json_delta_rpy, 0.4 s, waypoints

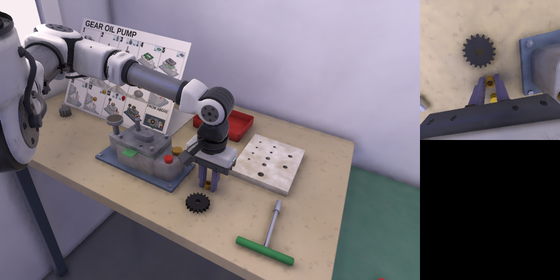R 597 -123 12, 0 0 -100, 0 100 0, 21. Base. Camera 124 -336 517, 74 34 -58, 46 -88 7

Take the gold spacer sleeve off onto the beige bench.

{"arm": {"rotation": {"roll": -0.1, "pitch": 0.2, "yaw": 0.1}, "grip": 0.31}, "base": {"forward": 0.2, "left": 0.0, "turn_left": 0.0}}
